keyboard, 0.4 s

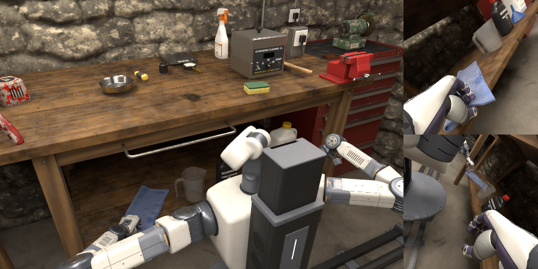R 454 856 1055, 1 100 1, -100 1 9, 30, tips 15 24 125, 21 70 126, 4 69 125, -13 70 121, -28 72 109. L -303 1031 928, 6 94 34, -15 35 -93, 16, tips 15 -32 124, 21 -62 125, 4 -62 126, -13 -61 121, -27 -62 109. Base. Camera 1477, -1 50 87, 100 2 0

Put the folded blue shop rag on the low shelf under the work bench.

R> x1 L> a2 r2 s5 k2 z11 thumb 0 4 0 index 0 -4 0 middle 0 -5 0 ring 0 -5 0 little 0 -4 0
